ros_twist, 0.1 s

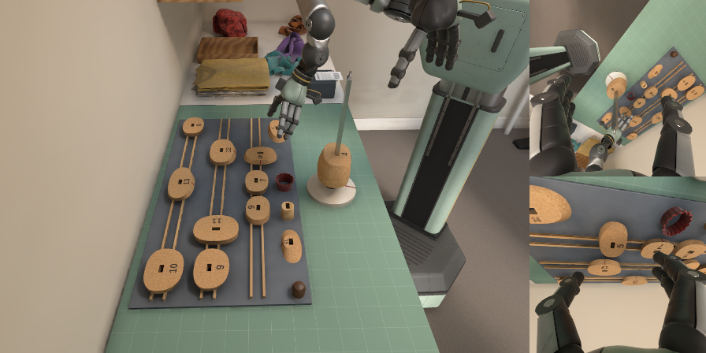R 514 -370 955, 41 -25 -88, 56 83 3, 102, tips 0 -61 145, 23 58 147, 0 59 147, -23 103 129. L 530 12 1257, 0 0 -100, 98 -17 0, 126, tips 0 76 145, 23 -74 147, 0 -74 147, -23 -74 147. Base. Camera 1230 242 1575, -55 -50 -67, -68 74 0

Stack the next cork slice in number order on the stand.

right_twist: {linear: {x: 0.038, y: -0.026, z: -0.085}, angular: {x: -0.10, y: -0.15, z: -0.62}}
right_gripper: {position: 0.103}
right_thumb: {thumb_x: 0.000, thumb_y: 0.000, thumb_z: 0.000}
right_index: {index_x: 0.000, index_y: 0.000, index_z: 0.000}
right_middle: {middle_x: 0.000, middle_y: 0.000, middle_z: 0.000}
right_ring: {ring_x: 0.000, ring_y: 0.000, ring_z: 0.000}
left_twist: {linear: {x: 0.000, y: 0.000, z: 0.000}, angular: {x: 0.00, y: 0.00, z: 0.00}}
left_gripper: {position: 0.126}
left_thumb: {thumb_x: 0.000, thumb_y: 0.000, thumb_z: 0.000}
left_index: {index_x: 0.000, index_y: 0.000, index_z: 0.000}
left_middle: {middle_x: 0.000, middle_y: 0.000, middle_z: 0.000}
left_ring: {ring_x: 0.000, ring_y: 0.000, ring_z: 0.000}
cmd_vel: {linear: {x: 0.000, y: 0.000}, angular: {z: 0.00}}
